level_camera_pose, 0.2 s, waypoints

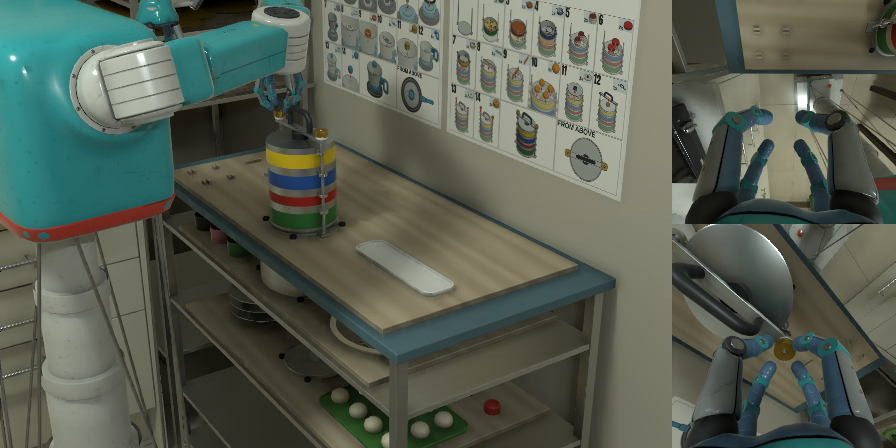R -119 514 1812, 0 100 0, -51 0 86, 32, tips 0 -24 124, 21 0 123, 0 21 124, -22 0 124. L -367 450 1935, 0 100 0, 97 0 -23, 38, tips 0 26 123, 26 0 123, 0 -26 123, -25 0 123. Base. Camera 750, -1 39 92, 100 2 0
R470628703500600500449500586032t500500500i500500500m500500500r500500500 L408613734500600500597500477038t500500500i500500500m500500500r500500500 B500500500

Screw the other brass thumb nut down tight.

R470628703500600500421500561034t500501499i503500500m500503500r498500499 Lt500499500i499500500
